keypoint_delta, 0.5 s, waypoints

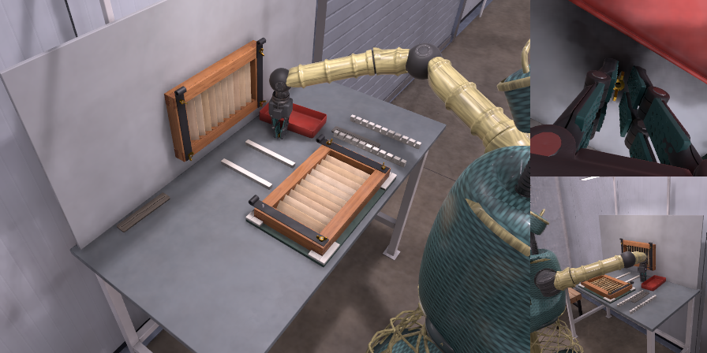R 55 1113 1427, 0 100 0, 95 0 -31, 14. Base. Camera 1127, 0 69 72, 100 0 0

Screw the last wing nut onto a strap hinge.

R499482500514500495486500503 B500500500
